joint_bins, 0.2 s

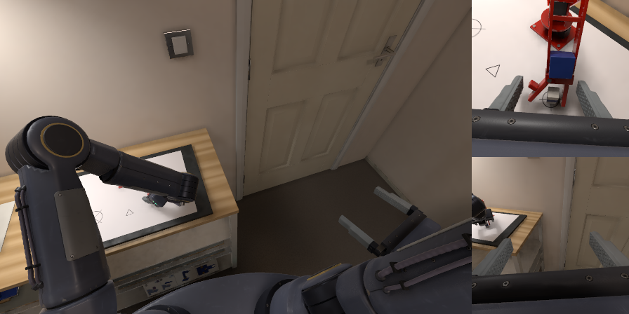R joints 77 -3 -22 140 57 93 13, 231 -337 273, 90 39 -19, 41 -91 8, 110. L joints -2 59 17 111 74 -74 149, 503 194 53, 48 57 -67, 77 -64 0, 76. Torso joints 530. Base. Camera 47 -14 739, 62 -11 -77, -17 -98 0

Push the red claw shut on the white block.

128 128 128 128 128 128 128 255 128 129 128 128 128 127 129 176 128 128 128 128
